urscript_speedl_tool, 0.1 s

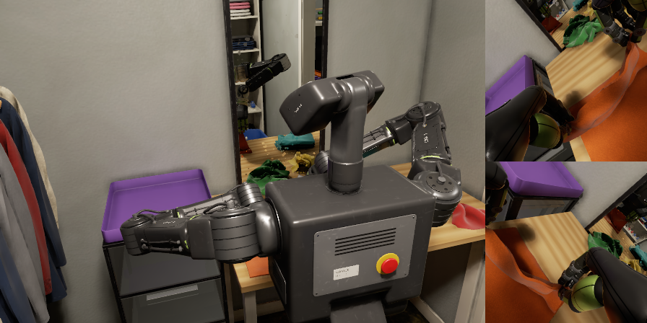R 148 653 1087, -1 100 2, -62 -3 78, 2, tips 13 39 123, 21 56 126, 3 57 126, -13 49 122, -28 51 109. L -16 670 993, -2 100 7, 17 7 -98, 0, tips 12 -45 122, 21 -57 127, 4 -57 126, -12 -48 121, -27 -50 110. Base. Camera 1580, -2 40 92, 100 6 0

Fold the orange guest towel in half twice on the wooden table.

speedl(in_tool([-0.040, -0.083, -0.001, -0.04, 0.01, 0.65]), a=5) # right
rq_move(255) # right
set_thumb([0.000, 0.000, 0.000]) # right
set_index([0.000, 0.000, 0.000]) # right
set_middle([0.000, 0.000, 0.000]) # right
set_ring([0.000, 0.000, 0.000]) # right
set_little([0.000, 0.000, 0.000]) # right
speedl(in_tool([-0.004, -0.038, -0.035, 0.00, 0.00, 0.00]), a=5) # left
rq_move(255) # left
set_thumb([0.000, 0.000, 0.000]) # left
set_index([0.000, 0.000, 0.000]) # left
set_middle([0.000, 0.000, 0.000]) # left
set_ring([0.000, 0.000, 0.000]) # left
set_little([0.000, 0.000, 0.000]) # left
set_base([0.000, 0.000, 0.00])
